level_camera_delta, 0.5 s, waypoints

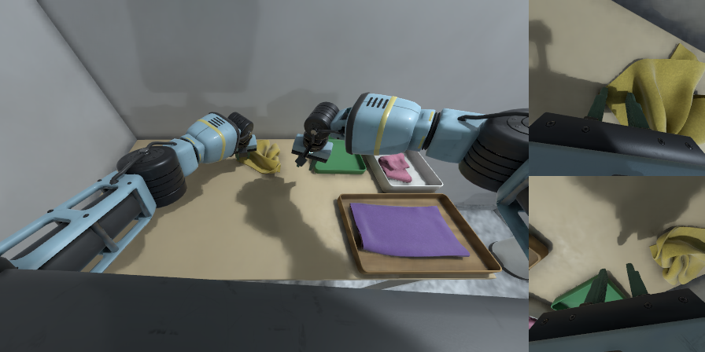R 145 467 421, 0 98 17, -94 -6 34, 34. L -93 546 541, -6 96 29, 98 0 21, 32. Base. Head 3 52. Camera 564, 0 78 62, 100 0 0

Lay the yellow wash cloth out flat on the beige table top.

R500500500 L502504500500500500492 B500500500
